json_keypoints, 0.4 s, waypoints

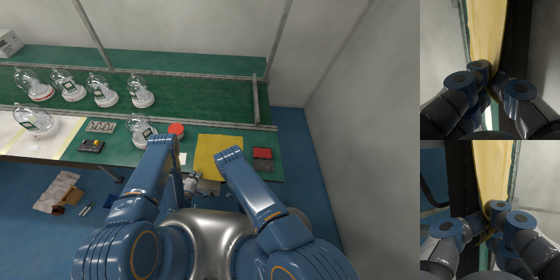R 384 -110 18, 93 21 -30, 31 1 95, 0, tips 0 -12 113, 16 2 117, -17 2 116. L 380 110 17, 93 -21 -31, -32 0 -95, 0, tips 0 9 118, 16 -6 119, -16 -6 119. Camera 50 7 849, 56 6 -83, 10 -99 0
{"right": {"points": [272.1, -135.3, 54.2, 380.7, -110.0, 8.6, 386.8, -109.9, 27.7], "thumb": [0.0, -12.4, 113.5], "index": [16.4, 2.4, 116.7], "middle": [-17.0, 1.6, 116.4]}, "left": {"points": [268.4, 135.6, 54.6, 376.4, 110.1, 7.8, 382.7, 110.1, 26.7], "thumb": [0.0, 8.8, 117.9], "index": [15.9, -6.5, 118.9], "middle": [-15.9, -6.1, 118.8]}}

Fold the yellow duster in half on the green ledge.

{"right": {"points": [279.1, -135.1, 87.1, 382.2, -109.8, 30.4, 390.3, -109.7, 48.7], "thumb": [0.0, -8.0, 110.9], "index": [15.3, -2.4, 113.7], "middle": [-15.4, -3.2, 113.1]}, "left": {"points": [279.0, 135.7, 87.7, 382.0, 110.4, 30.8, 390.1, 110.4, 49.0], "thumb": [0.0, -4.9, 109.5], "index": [14.8, 5.6, 112.4], "middle": [-15.6, 3.0, 113.7]}}
